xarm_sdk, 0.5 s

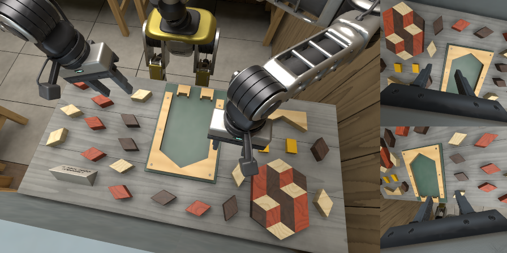R 410 -51 233, -2 26 -97, 13 -96 -26, 54. L 494 238 188, 12 1 -99, -7 -100 -2, 56. Base. Camera 621 176 641, -34 -8 -94, -17 98 -2
right.set_servo_cartesian([409.7, -51.5, 233.4, -164.9, -0.9, 7.3])
right.set_gripper_position(418)
left.set_servo_cartesian([493.7, 238.3, 188.5, -178.9, -7.0, -3.9])
left.set_gripper_position(434)
base.move(0.0, 0.0, 0.0)

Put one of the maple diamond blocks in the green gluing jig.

right.set_servo_cartesian([464.9, -146.1, 154.5, -161.3, -20.4, -7.1])
right.set_gripper_position(406)
left.set_servo_cartesian([540.9, 272.3, 144.1, -169.5, -11.5, 8.0])
left.set_gripper_position(412)
